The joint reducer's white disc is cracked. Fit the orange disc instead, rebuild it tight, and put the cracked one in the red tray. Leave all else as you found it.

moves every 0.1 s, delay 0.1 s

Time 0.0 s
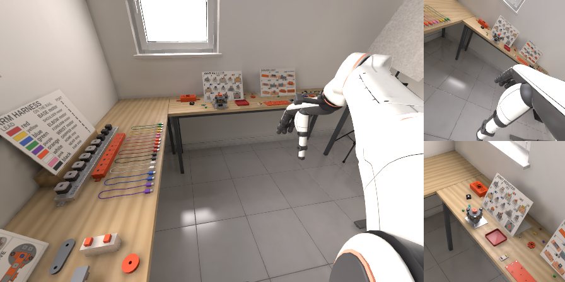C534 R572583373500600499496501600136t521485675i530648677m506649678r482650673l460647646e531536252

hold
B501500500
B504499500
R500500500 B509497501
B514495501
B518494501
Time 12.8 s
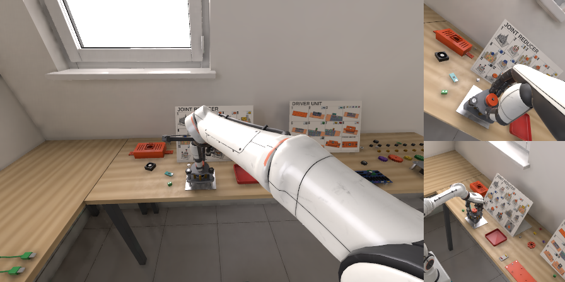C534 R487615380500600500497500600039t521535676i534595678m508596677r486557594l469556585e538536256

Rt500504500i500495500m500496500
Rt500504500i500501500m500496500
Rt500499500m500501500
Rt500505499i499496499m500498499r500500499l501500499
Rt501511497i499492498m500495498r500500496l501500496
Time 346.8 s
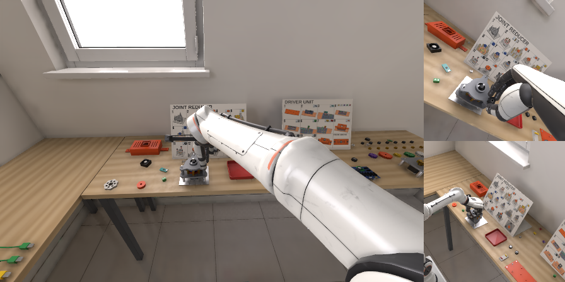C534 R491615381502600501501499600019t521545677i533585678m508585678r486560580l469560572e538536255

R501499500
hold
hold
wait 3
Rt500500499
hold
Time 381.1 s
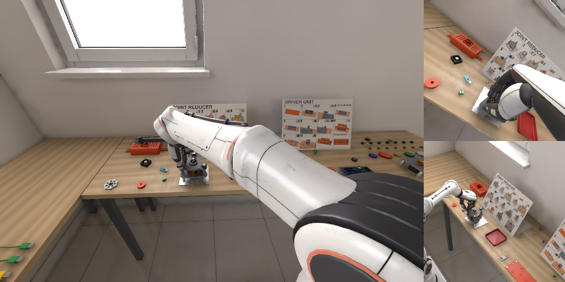C534 R467616381502600500495500600015t522546677i534582678m509582678r486561579l469559572e532536265

R500503499500526500500
R500502498500538500500
R500501498500544500500
R501502498500546499500
R501502498500536499500
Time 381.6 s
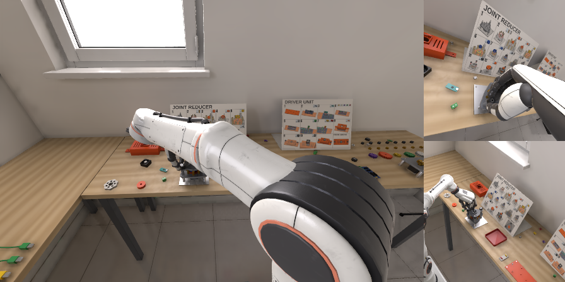C534 R467616381500600501555499584015t522547677i534583678m509583678r486561579l469559572e524537273

R500502498499518499500
hold
hold
Rt501512497i498493498m500494498
Rt500504499i499497499m500498499
Rt500499500i500501500m500501500
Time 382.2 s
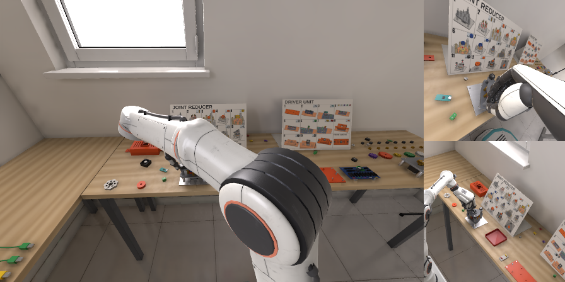C534 R467616381502600501574498568016t522547677i534584678m509584678r486561579l469559572e516540280

Rt500499500i500501500m500501500
Rt500498500i500501500m500501500
Rt500497500i500502500m500502500
Rt500494500i500506500m500507500r500499502l500499502
Rt500494500i499509499m500510499
Ri499508500r500497508l500499506
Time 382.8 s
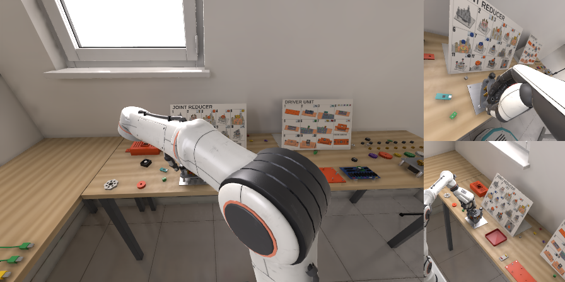C534 R467617380502600500574499568026t522542677i535589678m509590678r486561580l469559573e516540280

Ri499504500r500498505l502496506
R502498500i500500501m500505501r500498509l501498508
R502495500i500499500r500499507
R502491501m500504502r500499506l500501504
R502487501l501500503
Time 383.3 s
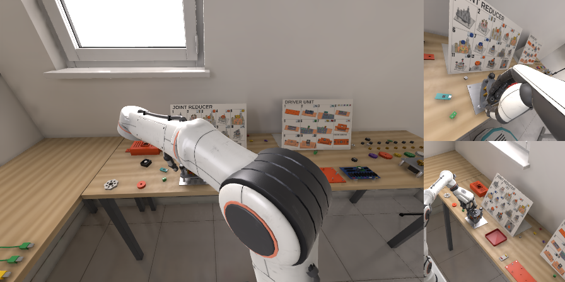C534 R467616380502600500574499568035t522539677i534594678m509595677r486557592l469556582e516540280

R501485500m500502501
Rm500499500r500500501
R501497499m500498499
hold
Rm500498500
hold
Rt499494501i499508502m500494497
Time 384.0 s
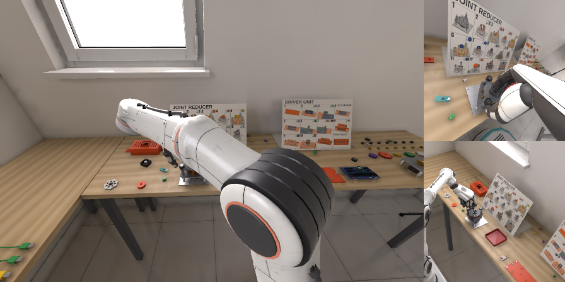C534 R467611380502600500574499568034t522539677i534594678m509595678r486557594l470556585e517540280

Rt499478503i496526504m498477480
Rt500462502i494538502m499467453
Rt501457498i490542496m501475438
Rt501467495i492529494m502491456
Rt500482496i494515496m501499480
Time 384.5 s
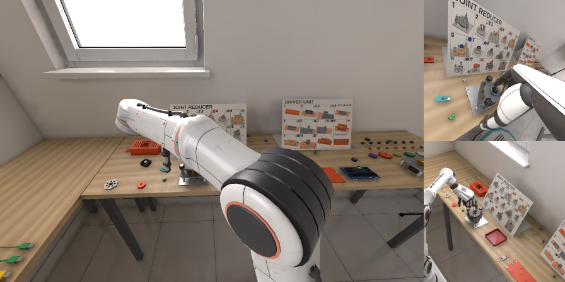C534 R467612380502600500574499568082t521496678i525640679m508560620r486557594l470556585e517540280

Rm500501493
Rm500501495
hold
Rt500507502i500492502m500501498
R502495497500496500500t500513502i500486502
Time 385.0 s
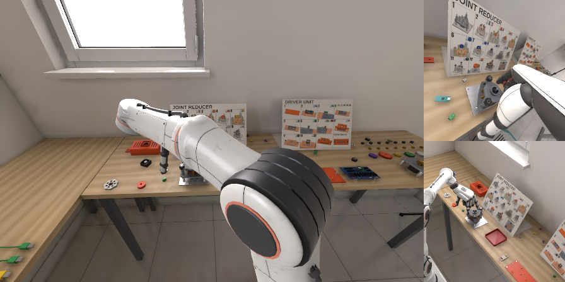C534 R467612380502600500574499568099t521484675i521648676m509561606r486557594l470556585e517540280

R504491494500491500500t500516501i500483501
R505491491500487500500t500512500i500488500
R506495491500484501500t500509500i500489500
R506498490500483501500t500511500i500494500
R506499490501483501500t500505500i500495500
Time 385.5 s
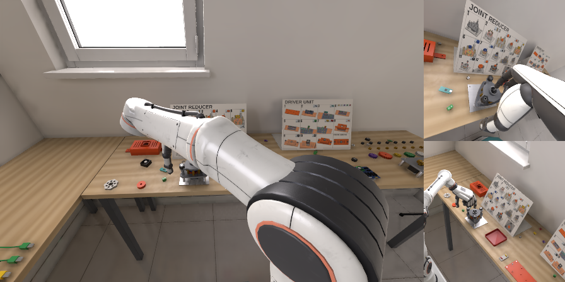C534 R469609377502600500557499582068t521504677i521626678m509562605r486557594l470556585e523537273

R506499490501482501500t500503500i500496500
R507498490500482501500t500503500i500496500
R507498491500482501500
R507498491500483501500
R506498490500483501500t500503500i500495500r500500499l500500499
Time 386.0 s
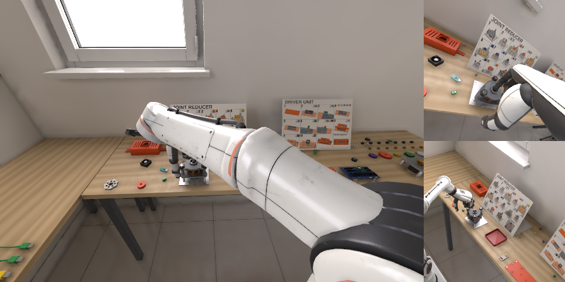C534 R472609372501600500525500597058t521512677i521620678m509562605r486557594l470556585e534535262

R506498491500483501500t500499500i499500500r499500500l500499500
R506502492500485501500t500501500i500501500l500499500
R505507493500489501500l500500501
R503506496500494501500
hold
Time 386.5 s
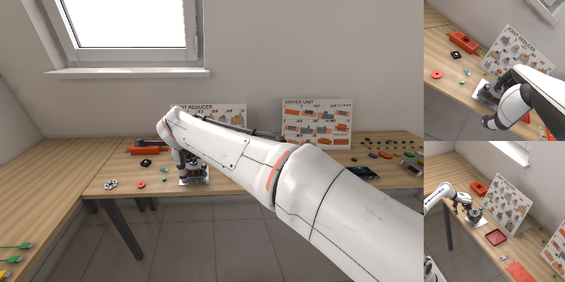C534 R474611368500600500498500600057t521513677i521620678m509562605r485557594l469555585e541536253

Rr501500500l501500500
hold
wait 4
R501506500
R501512500
R501513500
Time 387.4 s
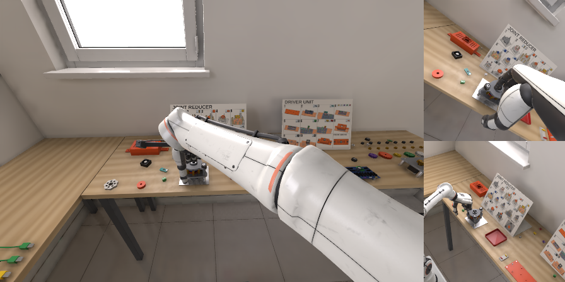C534 R474612368500600500497500600057t521513677i521620678m509562605r486557594l470555585e541536253

R501510500
R499506499
R496503499
R494501496
R493500492
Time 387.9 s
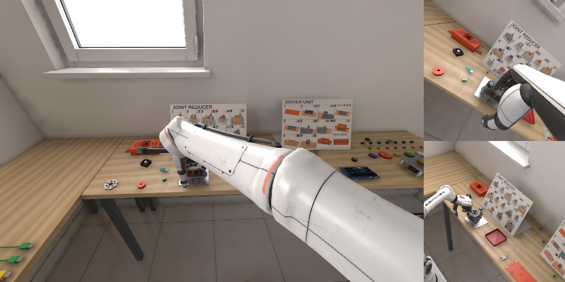C534 R473617367500600500497500600057t521513677i521620678m509562605r486557594l470555585e541536254

R490499491
R486499492
R483499496
R480499500i505501501
R482500505500497500500i505507501
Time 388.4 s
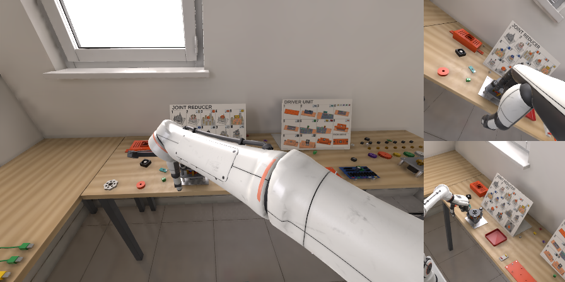C534 R468617364500600500500500600053t521513677i519614678m509562605r486557594l470555585e540536255

R488501508i503509501
R494500510i501509500
R500499510i499502500
R505499510i498499499
R510499508
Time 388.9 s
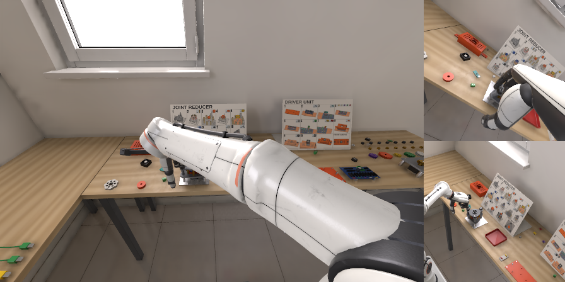C534 R463617368500600500498500600058t521513677i524623679m509562605r486557594l470555585e536535260

R513499505i498499500
R517499503i497499500
R519499499
R517500494i497492500
R512499491i498490500
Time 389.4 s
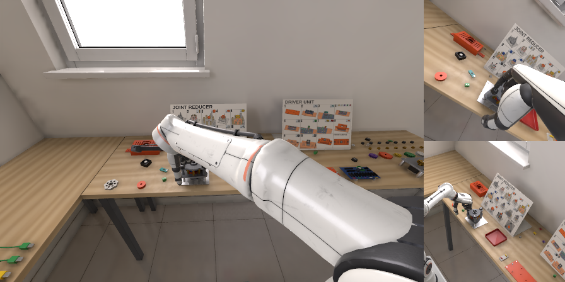C534 R469617371500600500496500600060t521513677i521627678m509562605r486557594l470555585e538535257

R508499489i500490500
R502499488i501491500
R497500489
R491499491i502497500
R487500493
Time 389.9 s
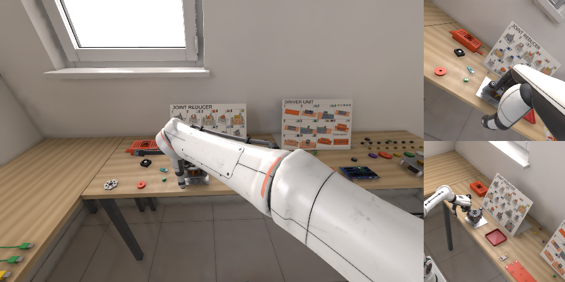C534 R472617366500600500498500600055t521513677i519616678m509562605r486557594l470555585e541536253

R484500496i503502500
R483500500i503505501
R486500505i502508501
R490500507i501508501
R494499510i500509500
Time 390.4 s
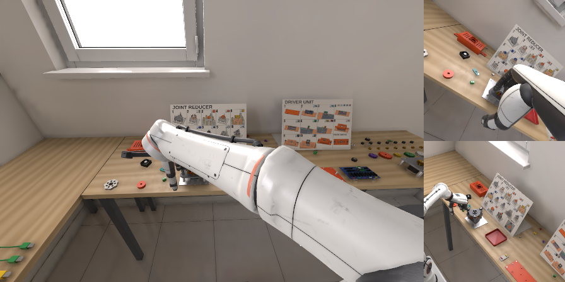C534 R464617365500600500498500600053t521513677i522613678m509562605r486557594l470555585e539536257

R499500510
R505499510i499501500
R510499508
R513499505i498499500
R517500502i497499499
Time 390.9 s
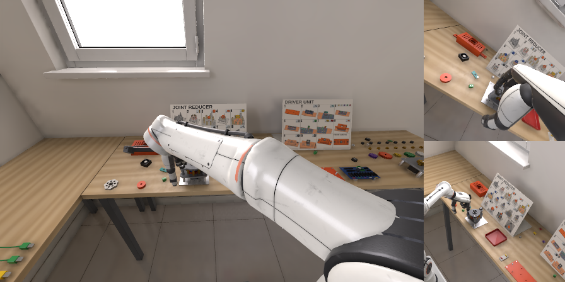C534 R464617370500600500497500600057t521513677i524621679m509562605r486557594l470555585e536535260

R519500498
R517499495i497492500
R512499491i499490500
R507499489i500490500
R502499488
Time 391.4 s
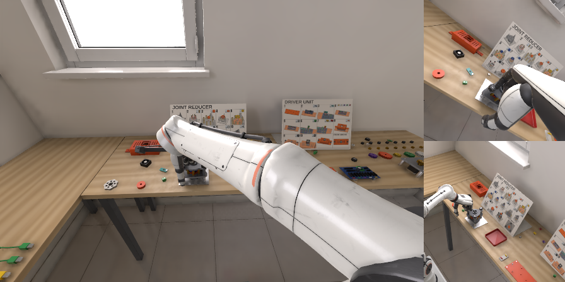C534 R472617369500600500497500600058t521513677i519624678m509562605r486557594l470555585e539536255

R497500489i501495500
R491499491
R487500493i502499501
R484500496i503501501
R483500500i503504501
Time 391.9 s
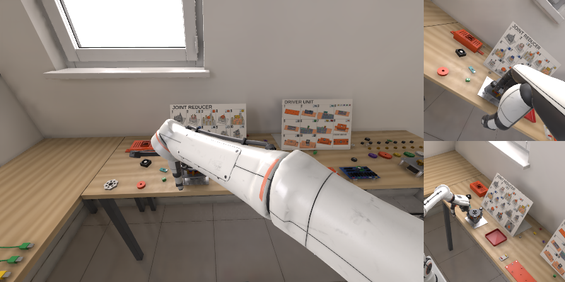C534 R470617365500600500499500600053t521513677i519613677m509562605r486557594l470555585e541536254

R486500505i502507501
R489500507i501508500
R494499509i501510500
R500500510i500505499
R505499510i499501500
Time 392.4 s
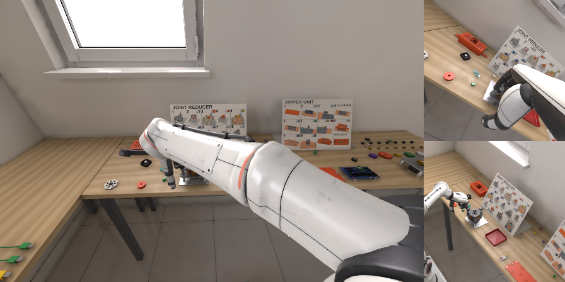C534 R463617367501600500498500600056t521513677i523620678m509562605r486557594l470555585e537535259

R509499508i499499500
R513499505i498499500
R517500503
R519500498i496496500
R517499494i497493500
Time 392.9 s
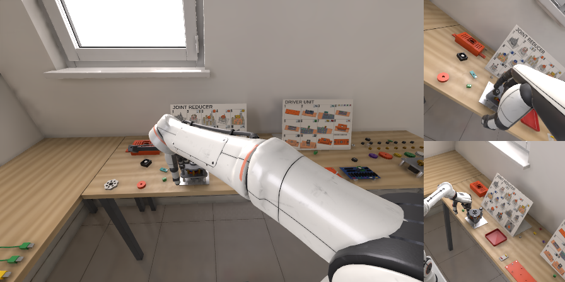C534 R467617371500600500496500600059t521513677i523626678m509562605r486557594l470555585e537535259

R512499491i498490500
R508500490i500490500
R504500493i501491500
Ri502494500
Ri502498500
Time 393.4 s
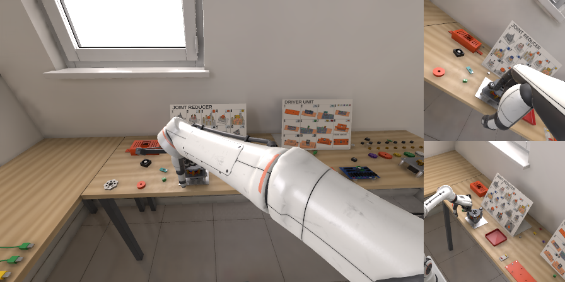C534 R472618368500600500497500600055t521513677i520617678m509562605r486557594l470555585e540536254

hold
R500499498i501500500
R498499495i501501501
R496499492i501501501
R491499491i502500501
R487499492i502500500
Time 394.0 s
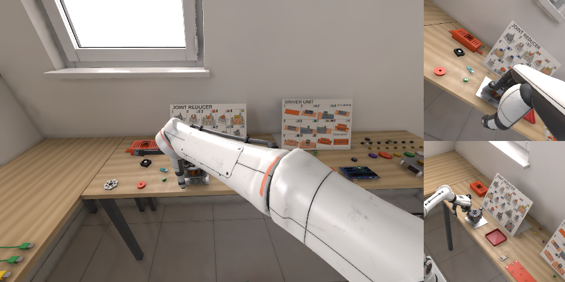C534 R472617366500600500498500600056t521513677i520619678m509562605r486557594l470555585e541536254

R483500496i503501500
R481500501i505503500
R484500505i504508500
R489500507i502509500
R495499510i500509500
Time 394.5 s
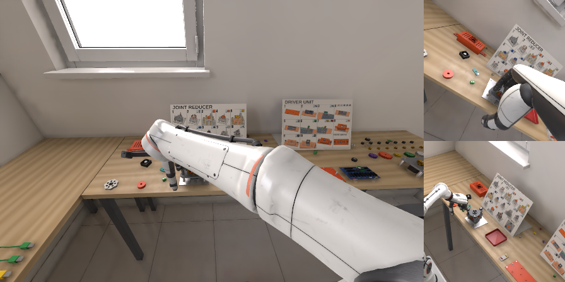C534 R464617365500600500498500600054t521513677i523615678m509562605r486557594l470555585e538536257

R500500510i498502500
R505499509i498499500
R509499508
R514499506i498499500
R517500503
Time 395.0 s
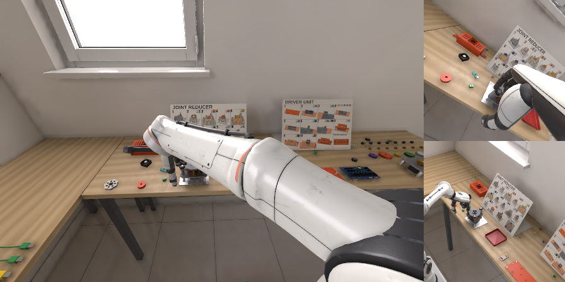C534 R464617370500600500497500600057t521513677i523621678m509562605r486557594l470555585e536535260

R519500498i497496500
R517499494i497492500
R512499491i498490500
R508500490i500490500
R504500493i501491500
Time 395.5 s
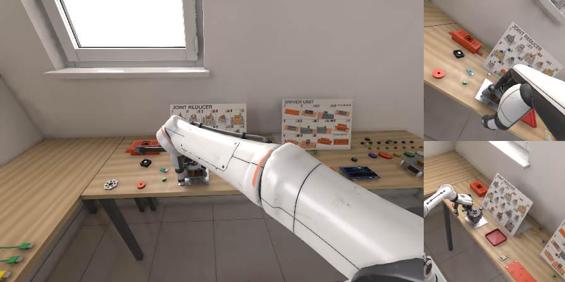C534 R472617369500600500497500600058t521513677i519624678m509562605r486557594l470555585e539536255

hold
Ri501498500
hold
Ri502500500
Ri502501500
R500499499i502502500
R498499495i501502500
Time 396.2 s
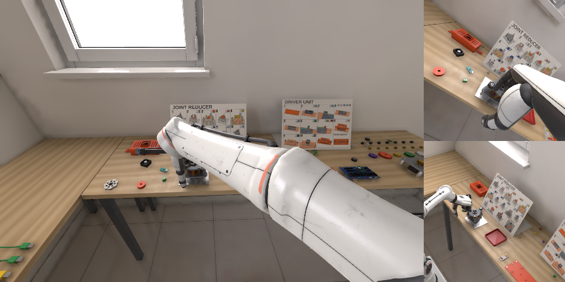C534 R473617368500600500498500600055t521513677i521617678m509562605r486557594l470555585e540536254

R495499492i501503500
R491499491
R487499493
R483499497i503501501
R480499500i505502501
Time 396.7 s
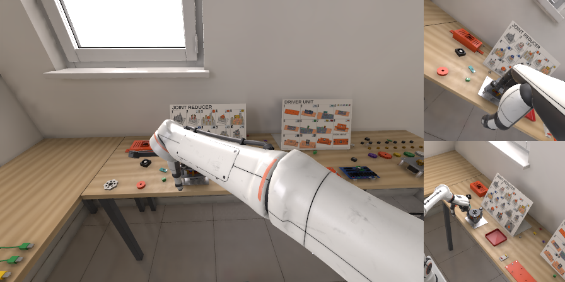C534 R469617364500600500500500600054t521513677i518616677m509562605r486557594l470555585e540536254

R482500505i505508501
R489501508i502509500
R495500510i501509500
R500499510i499502500
R505498510i498499500
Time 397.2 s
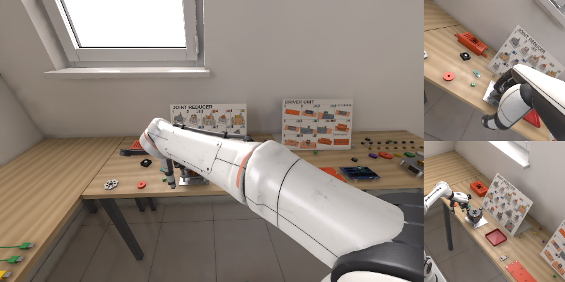C534 R463618368500600500498500600058t521513677i524623678m509562605r486557594l470555585e537535259

R508499508i498497500
R507500504i498498500
hold
hold
Ri497498499
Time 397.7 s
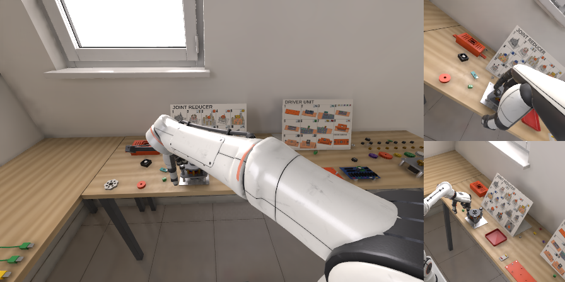C534 R465617370500600500497500600057t521513677i523622679m509562605r486557594l470555585e536535260

Ri497497499
Ri497497499
R502499502i497496500
R501497507
R500493507i497496500
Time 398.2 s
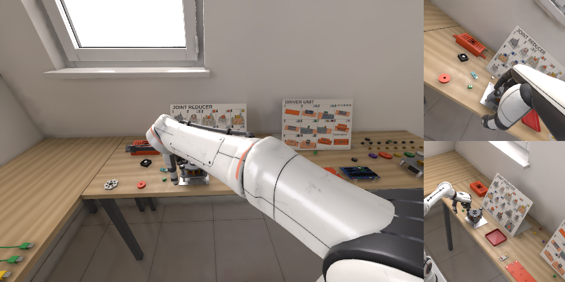C534 R464617371500600500496500600057t521513677i521620678m509562605r486557594l470555585e536535260

R500489503
R500487500i501501500
R501486500i502502500
R507488504i502502500
R515490510
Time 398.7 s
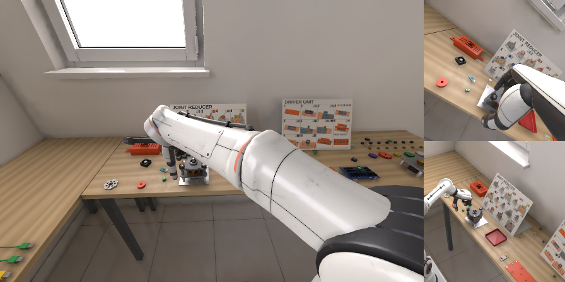C534 R464611373500600500497500600056t521513677i520619678m509562605r486557594l470555585e535535261

R525494518
R534497524
R537499526
R534499524
R525503518
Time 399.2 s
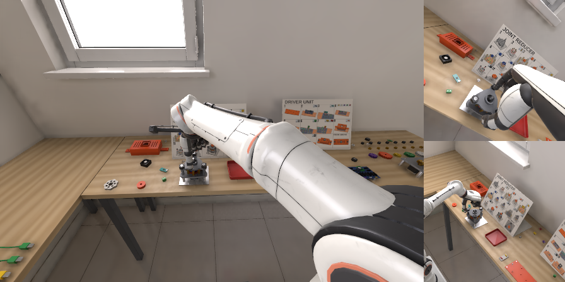C534 R480609384500600499497501600056t521513677i521620678m509562605r486557594l470555585e535535261

R518507512
R509507506
hold
R501499499
hold
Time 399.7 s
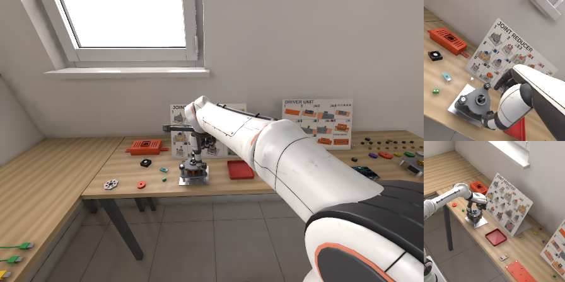C534 R486612389500600499497501600056t521513677i521620678m509562605r486557594l470555585e534536263

hold
hold
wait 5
R500505499
R500511499
R500512499
